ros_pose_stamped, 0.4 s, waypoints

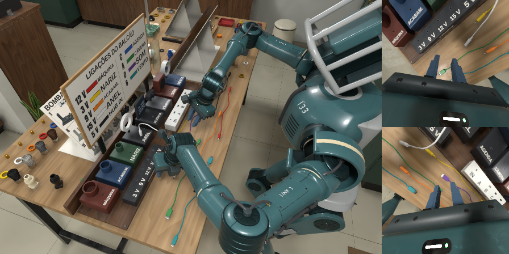R 482 2 145, 32 9 -94, 80 -55 22, 25. L 496 261 136, 34 -4 -94, -75 -62 -24, 29. Base. Camera 252 690 886, 22 -65 -73, -95 -32 0
right_pose: {position: {x: 0.4824, y: 0.0017, z: 0.1449}, orientation: {x: 0.864, y: 0.473, z: 0.166, w: 0.039}}
right_gripper: {position: 0.0253}
left_pose: {position: {x: 0.4961, y: 0.2608, z: 0.1361}, orientation: {x: -0.885, y: 0.432, z: -0.165, w: 0.057}}
left_gripper: {position: 0.0291}
base: {forward: 0.0000, left: 0.0000, turn_left: 0.000}

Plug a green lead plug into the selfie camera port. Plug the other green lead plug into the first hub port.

right_pose: {position: {x: 0.4660, y: -0.0017, z: 0.1244}, orientation: {x: 0.804, y: 0.585, z: 0.011, w: 0.104}}
left_pose: {position: {x: 0.4713, y: 0.3069, z: 0.1222}, orientation: {x: -0.818, y: 0.563, z: -0.006, w: 0.118}}
base: {forward: -0.0002, left: 0.0000, turn_left: 0.000}
